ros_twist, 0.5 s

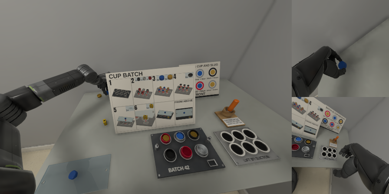R 300 -302 303, 0 0 -100, 100 0 0, 60, tips 15 10 124, 21 85 126, 4 85 125, -12 85 122, -27 83 111. L 597 475 52, 0 0 -100, -93 -38 0, 15, tips 15 -25 125, 15 -66 126, 7 -44 68, -10 -40 60, -21 -40 55. Base. Camera 155 27 461, 72 25 -65, 29 -96 -5

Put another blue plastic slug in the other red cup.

right_twist: {linear: {x: 0.000, y: 0.000, z: 0.000}, angular: {x: 0.00, y: 0.00, z: 0.00}}
right_gripper: {position: 0.060}
right_thumb: {thumb_x: 0.000, thumb_y: 0.000, thumb_z: 0.000}
right_index: {index_x: 0.000, index_y: 0.000, index_z: 0.000}
right_middle: {middle_x: 0.000, middle_y: 0.000, middle_z: 0.000}
right_ring: {ring_x: 0.000, ring_y: 0.000, ring_z: 0.000}
right_little: {little_x: 0.000, little_y: 0.000, little_z: 0.000}
left_twist: {linear: {x: -0.002, y: -0.002, z: 0.228}, angular: {x: 0.00, y: 0.00, z: -0.30}}
left_gripper: {position: 0.000}
left_thumb: {thumb_x: 0.000, thumb_y: 0.000, thumb_z: 0.000}
left_index: {index_x: 0.000, index_y: 0.000, index_z: 0.000}
left_middle: {middle_x: 0.000, middle_y: -0.002, middle_z: -0.007}
left_ring: {ring_x: 0.000, ring_y: -0.003, ring_z: -0.004}
left_little: {little_x: -0.001, little_y: -0.004, little_z: -0.007}
cmd_vel: {linear: {x: 0.000, y: 0.000}, angular: {z: 0.000}}
